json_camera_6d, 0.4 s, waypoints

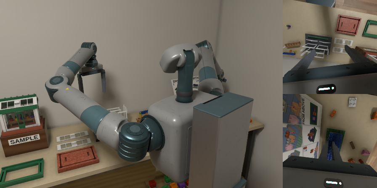R 561 94 1675, 2 94 35, 38 31 -87, 14. L -282 -7 1288, 2 94 35, -78 24 -59, 128. Base. Camera 1561, -2 -94 -35
{"right": {"position": [0.561, 0.094, 1.675], "rotation": [0.923, -0.153, 0.352, 0.383, 0.312, -0.869], "gripper": 0.014}, "left": {"position": [-0.282, -0.007, 1.288], "rotation": [0.631, 0.256, -0.732, -0.776, 0.237, -0.585], "gripper": 0.128}, "base": [0.000, 0.000, 0.000]}

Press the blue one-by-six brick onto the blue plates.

{"right": {"position": [0.559, 0.111, 1.680], "rotation": [0.923, -0.153, 0.352, 0.383, 0.313, -0.869], "gripper": 0.000}, "left": {"position": [-0.282, -0.007, 1.289], "rotation": [0.631, 0.255, -0.733, -0.775, 0.237, -0.585], "gripper": 0.128}, "base": [0.000, 0.000, 0.000]}
